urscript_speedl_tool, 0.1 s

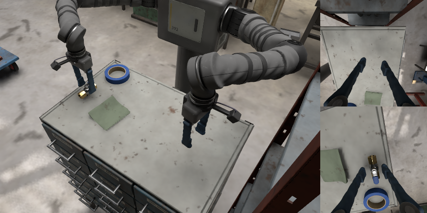R -299 732 764, 0 100 0, -78 0 62, 52. L 110 623 438, 0 100 0, -69 0 -72, 50. Camera 778, 1 75 66, 100 -1 0

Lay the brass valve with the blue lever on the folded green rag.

speedl(in_tool([-0.002, 0.001, 0.052, 0.00, 0.00, 0.00]), a=5) # right
rq_move(148) # right
speedl(in_tool([0.000, 0.000, 0.000, 0.00, 0.00, 0.00]), a=5) # left
rq_move(152) # left
